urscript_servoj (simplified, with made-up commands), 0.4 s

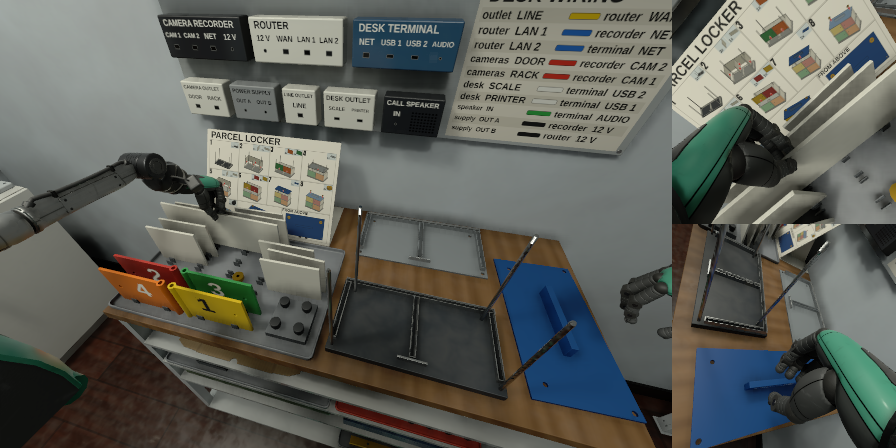R joints 47 80 -53 89 116 -63 -64, 449 -399 192, 0 0 -100, 50 87 0, 25, tips 15 27 124, 21 67 126, 4 67 125, -12 67 122, -27 70 109. L joints 47 67 -50 73 82 -46 -11, 555 478 148, 0 0 -100, -99 14 0, 1, tips 16 -39 125, 21 -56 126, 4 -54 125, -12 -51 122, -28 -50 109. Torso joints 349. Base. Head 15 40. Camera 97 23 614, 72 20 -67, 27 -96 -1
right: servoj([0.8270, 1.4050, -0.9323, 1.5519, 2.0298, -1.0909, -1.1131])
right: rq_move(189)
right: set_thumb([0.015, 0.027, 0.124])
right: set_index([0.021, 0.067, 0.126])
right: set_middle([0.004, 0.067, 0.125])
right: set_ring([-0.012, 0.067, 0.122])
right: set_little([-0.027, 0.070, 0.109])
left: servoj([0.8168, 1.1705, -0.8658, 1.2661, 1.4288, -0.8083, -0.1886])
left: rq_move(253)
left: set_thumb([0.016, -0.039, 0.125])
left: set_index([0.021, -0.056, 0.126])
left: set_middle([0.004, -0.054, 0.125])
left: set_ring([-0.012, -0.051, 0.122])
left: set_little([-0.028, -0.050, 0.109])
set_torso([0.349])
set_base([0.000, 0.000, 0.0000])
set_head([0.2688, 0.6983])

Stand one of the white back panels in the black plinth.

right: servoj([0.8246, 1.4040, -0.9337, 1.5500, 2.0305, -1.0885, -1.1159])
right: rq_move(191)
right: set_middle([0.004, 0.067, 0.126])
left: servoj([0.9441, 1.2370, -0.8552, 1.3642, 1.4266, -0.9641, -0.1165])
left: rq_move(254)
left: set_thumb([0.017, -0.059, 0.117])
left: set_index([0.020, -0.044, 0.122])
left: set_middle([0.004, -0.051, 0.123])
left: set_ring([-0.012, -0.048, 0.121])
set_torso([0.351])
set_base([0.000, 0.000, -0.0004])
